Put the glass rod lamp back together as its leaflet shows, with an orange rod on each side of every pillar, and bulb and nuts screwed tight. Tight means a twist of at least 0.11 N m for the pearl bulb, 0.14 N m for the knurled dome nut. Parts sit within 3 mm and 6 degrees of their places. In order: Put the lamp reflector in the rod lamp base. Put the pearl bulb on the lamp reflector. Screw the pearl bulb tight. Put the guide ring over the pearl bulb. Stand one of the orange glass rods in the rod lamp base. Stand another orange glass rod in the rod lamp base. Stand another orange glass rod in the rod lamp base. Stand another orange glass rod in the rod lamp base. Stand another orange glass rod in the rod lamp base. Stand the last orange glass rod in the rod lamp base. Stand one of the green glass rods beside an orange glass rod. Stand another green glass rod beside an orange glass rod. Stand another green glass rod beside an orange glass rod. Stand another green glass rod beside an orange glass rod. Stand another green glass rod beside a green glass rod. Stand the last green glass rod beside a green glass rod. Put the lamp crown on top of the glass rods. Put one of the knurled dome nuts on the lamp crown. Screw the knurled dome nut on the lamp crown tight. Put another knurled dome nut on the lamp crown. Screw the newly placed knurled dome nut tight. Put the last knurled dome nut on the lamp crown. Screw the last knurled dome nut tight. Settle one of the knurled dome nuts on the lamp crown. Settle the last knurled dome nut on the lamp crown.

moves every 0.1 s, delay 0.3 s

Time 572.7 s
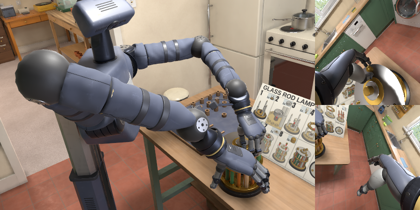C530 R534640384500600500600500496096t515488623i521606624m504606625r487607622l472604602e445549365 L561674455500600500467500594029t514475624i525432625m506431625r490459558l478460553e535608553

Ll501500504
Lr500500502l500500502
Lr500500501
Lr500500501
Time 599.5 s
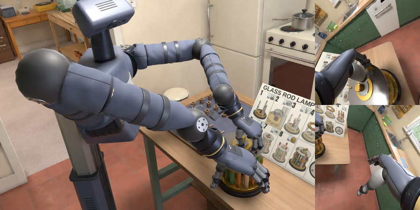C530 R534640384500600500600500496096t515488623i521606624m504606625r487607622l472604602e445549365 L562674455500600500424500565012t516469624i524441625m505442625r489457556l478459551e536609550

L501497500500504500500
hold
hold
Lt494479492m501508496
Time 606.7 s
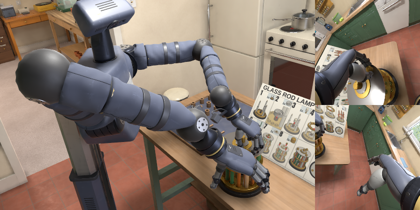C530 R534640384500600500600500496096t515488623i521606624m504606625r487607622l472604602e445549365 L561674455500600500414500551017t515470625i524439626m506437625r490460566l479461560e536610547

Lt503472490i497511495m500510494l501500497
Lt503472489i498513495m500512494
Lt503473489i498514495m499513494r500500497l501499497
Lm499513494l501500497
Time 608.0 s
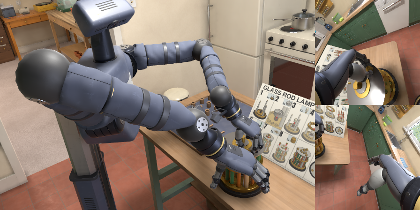C530 R534640384500600500600500496096t515488623i521606624m504606625r487607622l472604602e445549365 L561674455500600500414500551012t515468624i524441625m506439625r490459558l479460552e536610547

L500499500500505500500
Lt501474490m500511495r500499499l500499499
L500500500500502500500
hold
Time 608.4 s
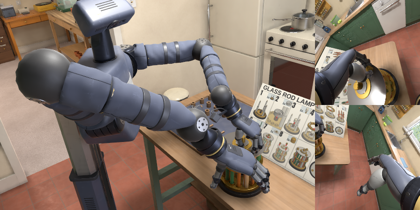C530 R534640384500600500600500496096t515488623i521606624m504606625r487607622l472604602e445549365 L561674455500600500417500556012t516468624i524441625m506440624r490458556l479459551e536610548

hold
L500500500500501500500
L500500500500503500500
L500500500500504500500
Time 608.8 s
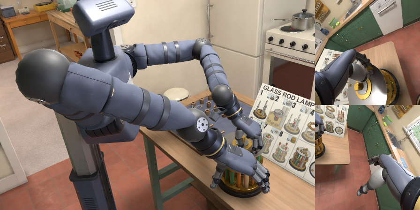C530 R534640384500600500600500496096t515488623i521606624m504606625r487607622l472604602e445549365 L561674455500600500419500558012t516468624i524441625m506440624r490457556l478458551e536610549

L501500500500505500500t499474489
L501499500500505500500
hold
L500500500500502499500
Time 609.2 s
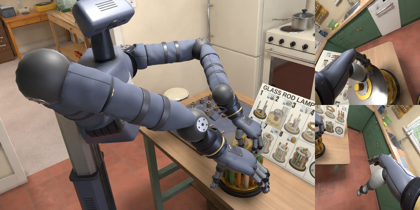C530 R534640384500600500600500496096t515488623i521606624m504606625r487607622l472604602e445549365 L561674455500600500422500563012t517468624i524441625m506440624r490457556l478458551e536609550

hold
hold
L501499500500502500500
L501499500500503500500t497474489
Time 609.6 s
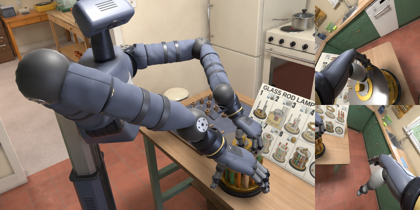C530 R534640384500600500600500496096t515488623i521606624m504606625r487607622l472604602e445549365 L561674455500600500424501565012t517468624i524441625m506440624r490457556l478458551e535609550

L501499500500504500500
L500500500500505500500
L500500500500505500500
L501500500500504500500
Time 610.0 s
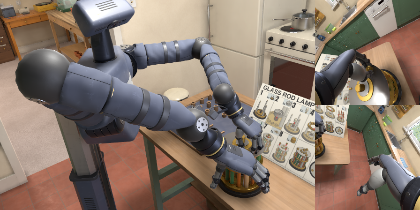C530 R534640384500600500600500496096t515488623i521606624m504606625r487607622l472604602e445549365 L561674455500600500426500568012t517468624i524441625m506440624r490457556l478458551e535609550

hold
Lt495474490
hold
hold
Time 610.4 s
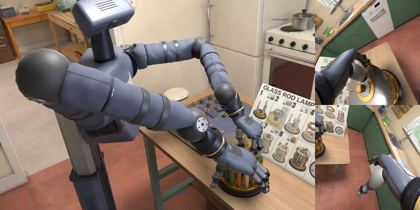C530 R534640384500600500600500496096t515488623i521606624m504606625r487607622l472604602e445549365 L561674455500600500430500571012t518467624i524441625m506440624r490457556l478458551e535609551

Lt497486496i499507498m500505498
Lt500500499i500501500m500501500
Lt500501500i500498500m500498500
Lt500503500i499497500m500497500
Lt499503500i500496500m500496500
Lt498506500i500491500m500492500r500501502l500501501
Lt497506500i500493500m500494501r500502506l501502505
Lt497504500r500501505l500502504
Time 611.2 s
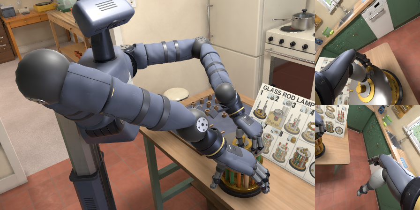C530 R534640384500600500600500496096t515488623i521606624m504606625r487607622l472604602e445549365 L562674455500600500430500571018t519471624i524438625m505438625r490457556l478458551e535609551

Lt498501500m501499500r500501503l501502504
Lr500500502l500501504
Li499500500r500500502
Lm500499500r500500502
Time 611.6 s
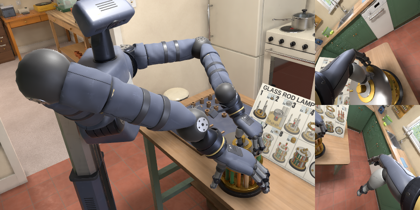C530 R534640384500600500600500496096t515488623i521606624m504606625r487607622l472604602e445549365 L562674455500600500430500571030t516476624i524431625m506431626r490459561l478460555e535609551

Lr500500502l500500502
Lr500500502
Lr500500502
L499497500500499500500r500500502
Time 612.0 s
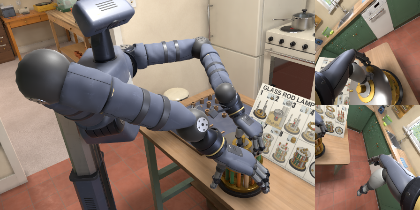C530 R534640384500600500600500496096t515488623i521606624m504606625r487607622l472604602e445549365 L562674455500600500430500571030t515476624i523431625m506431625r490459564l478461559e535609551

L499491500500497500500
L499483500500494500500
L500478500500492500500
L500477502501491500500
L498480506501490500500
